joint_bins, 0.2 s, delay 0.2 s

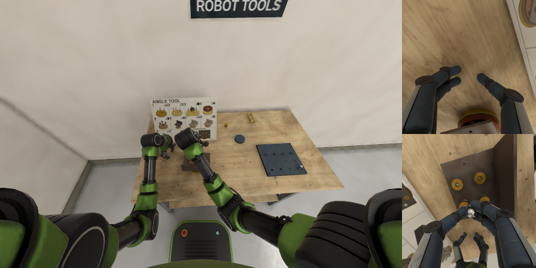R joints -39 17 108 -30 -96 -140, 500 44 122, -1 -1 -100, -98 21 0, 4, tips 0 -10 145, 12 11 147, -12 11 146. L joints 3 5 107 22 -79 147, 544 203 33, 0 0 -100, 84 -53 0, 28, tips 0 23 146, 12 -22 147, -12 -22 146. Torso joints 607. Base. Head 0 52. Camera 109 1 786, 62 0 -79, 0 -100 0

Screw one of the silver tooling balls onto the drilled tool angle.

125 127 121 127 133 134 0 128 127 128 128 129 128 128 128 128 128 128 128 128 128 128 56 128 128 128 128 128 128 128 128 128 128 128 128 128 128 128
